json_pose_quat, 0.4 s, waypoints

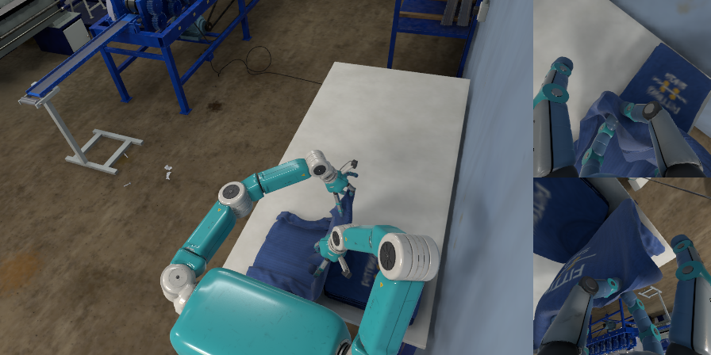R 350 -53 299, 17 38 -91, -7 92 38, 1, tips 0 -9 121, 75 0 122, 0 6 119, -75 0 122. L 615 -51 302, 27 -47 -84, -13 -88 45, 2, tips 0 5 121, 76 0 122, 0 -10 120, -85 0 118. Base. Camera -290 -292 1425, 57 36 -74, 43 -90 -11
{"right": {"position": [0.350, -0.053, 0.299], "rotation": [0.088, -0.016, 0.977, 0.194], "gripper": 0.001, "thumb": [0.000, -0.009, 0.121], "index": [0.075, 0.000, 0.122], "middle": [0.000, 0.006, 0.119], "ring": [-0.075, 0.000, 0.122]}, "left": {"position": [0.615, -0.051, 0.302], "rotation": [0.239, 0.959, -0.032, 0.151], "gripper": 0.002, "thumb": [0.000, 0.005, 0.121], "index": [0.076, 0.000, 0.122], "middle": [0.000, -0.010, 0.120], "ring": [-0.085, 0.000, 0.118]}, "base": [0.000, 0.000, 0.000]}

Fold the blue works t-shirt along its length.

{"right": {"position": [0.358, -0.035, 0.300], "rotation": [0.081, -0.048, 0.976, 0.196], "gripper": 0.000, "thumb": [0.000, 0.005, 0.112], "index": [0.076, 0.000, 0.122], "middle": [0.000, -0.011, 0.108]}, "left": {"position": [0.622, -0.015, 0.302], "rotation": [0.234, 0.959, -0.004, 0.158], "gripper": 0.000, "thumb": [0.000, -0.009, 0.112], "middle": [0.000, 0.009, 0.108]}, "base": [-0.004, 0.004, -0.067]}
